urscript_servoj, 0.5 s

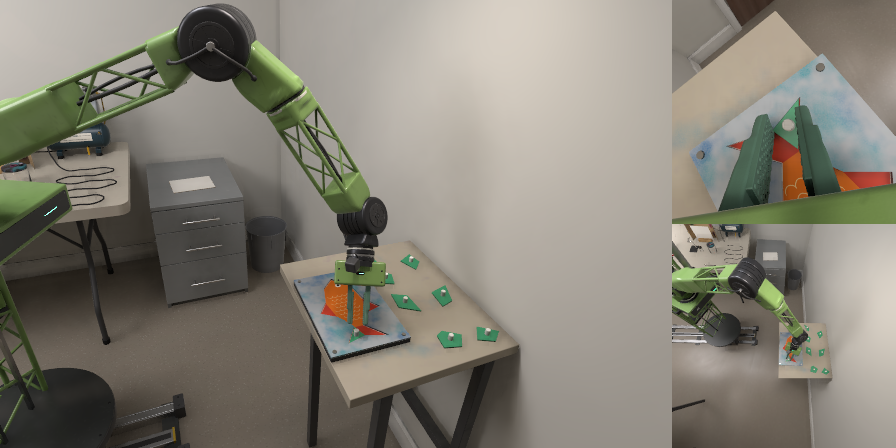R joints -4 61 85 126 -50 135, 982 -87 47, 2 -62 -78, -100 -1 -2, 22. Torso joints 735. Base. Camera 932 -793 695, -1 87 -49, 100 5 6
servoj([-0.0686, 1.0585, 1.4904, 2.2042, -0.8805, 2.3568])
rq_move(201)
set_torso([0.735])
set_base([0.000, 0.000, 0.0000])

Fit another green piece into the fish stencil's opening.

servoj([-0.0908, 1.0076, 1.5858, 2.0642, -0.7004, 2.2052])
